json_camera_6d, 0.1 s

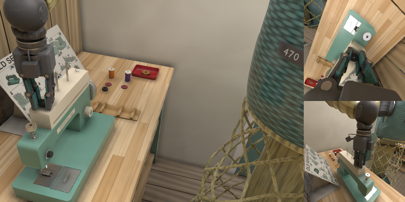R -286 -4 698, -9 81 58, -99 -2 -12, 22. Base. Camera 694, 9 -81 -58
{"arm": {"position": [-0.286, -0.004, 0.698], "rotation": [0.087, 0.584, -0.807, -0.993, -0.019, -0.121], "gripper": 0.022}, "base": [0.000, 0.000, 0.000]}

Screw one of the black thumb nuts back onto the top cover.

{"arm": {"position": [-0.287, -0.005, 0.698], "rotation": [0.081, 0.584, -0.808, -0.993, -0.022, -0.116], "gripper": 0.012}, "base": [0.000, 0.000, 0.000]}
